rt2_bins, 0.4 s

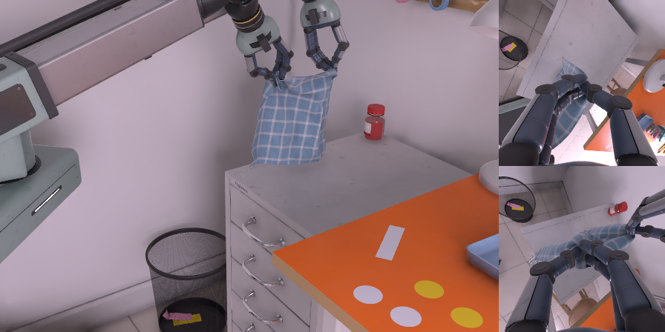R 515 492 913, 26 52 -81, 78 39 49, 0, tips 0 -7 145, 12 4 148, -12 7 145. L 625 590 910, 28 0 -96, 93 -25 27, 0, tips 0 5 145, 12 -2 146, -12 -4 147. Camera 700 -689 1271, -18 88 -44, 98 20 0

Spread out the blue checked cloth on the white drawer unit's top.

0 127 134 129 128 119 138 255 128 128 128 128 128 128 128 128 128 125 137 129 131 128 138 255 128 128 128 128 128 128 128 128 128
